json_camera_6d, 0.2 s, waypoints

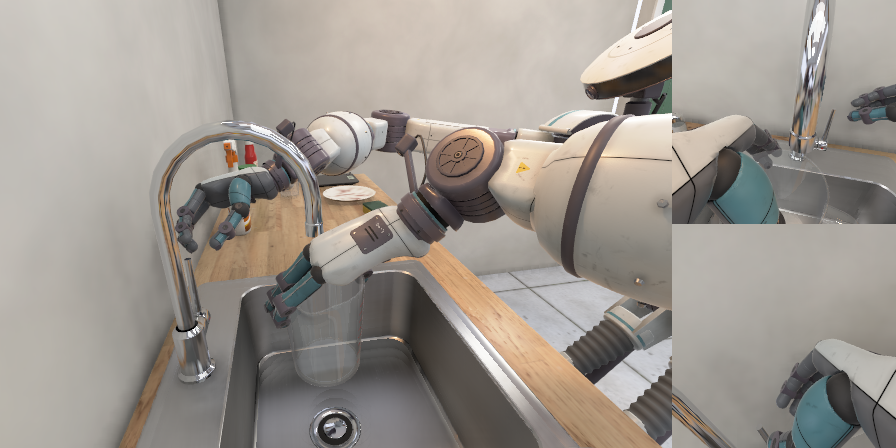R -218 23 574, -16 80 -58, -98 -5 21, 30, tips 22 32 153, 30 83 154, 6 83 154. L -19 95 497, -29 62 73, 82 -23 52, 119, tips 21 13 152, 30 -132 152, 5 -125 155. Camera 393, -3 -93 -36
{"right": {"position": [-0.218, 0.023, 0.574], "rotation": [-0.140, -0.604, -0.784, -0.976, -0.048, 0.211], "gripper": 0.030, "thumb": [0.022, 0.032, 0.153], "index": [0.030, 0.083, 0.154], "middle": [0.006, 0.083, 0.154]}, "left": {"position": [-0.019, 0.095, 0.497], "rotation": [-0.486, -0.755, 0.440, 0.824, -0.228, 0.519], "gripper": 0.119, "thumb": [0.021, 0.013, 0.152], "index": [0.030, -0.132, 0.152], "middle": [0.005, -0.125, 0.155]}}

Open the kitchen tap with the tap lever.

{"right": {"position": [-0.217, 0.025, 0.575], "rotation": [-0.143, -0.601, -0.787, -0.976, -0.046, 0.212], "gripper": 0.030, "thumb": [0.022, 0.032, 0.153], "index": [0.030, 0.083, 0.154], "middle": [0.006, 0.083, 0.154]}, "left": {"position": [-0.018, 0.096, 0.498], "rotation": [-0.488, -0.753, 0.441, 0.824, -0.229, 0.519], "gripper": 0.106, "thumb": [0.020, -0.020, 0.157], "index": [0.027, -0.111, 0.157], "middle": [0.007, -0.104, 0.155]}}
